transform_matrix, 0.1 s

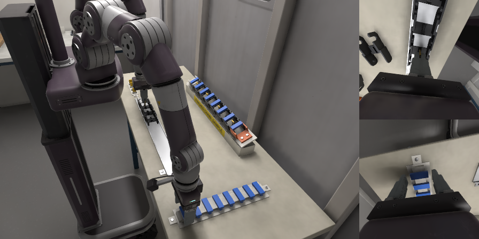R 215 -580 41, 0 0 -100, 0 100 0, 64. L 254 52 50, 0 0 -100, -100 1 0, 3. Base. Camera 50 -938 658, 30 75 -59, 93 -36 2
right matrix: -1.000 0.004 0.003 0.215 0.004 1.000 -0.001 -0.580 -0.003 -0.001 -1.000 0.041; gripper: 0.064
left matrix: -0.011 -1.000 0.002 0.254 -1.000 0.011 0.003 0.052 -0.003 -0.002 -1.000 0.050; gripper: 0.003
base: 0.000 0.000 0.000

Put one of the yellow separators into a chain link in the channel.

right matrix: -1.000 0.004 0.003 0.215 0.004 1.000 -0.001 -0.579 -0.003 -0.001 -1.000 0.036
left matrix: -0.011 -1.000 0.003 0.254 -1.000 0.011 0.003 0.053 -0.003 -0.002 -1.000 0.045; gripper: 0.000
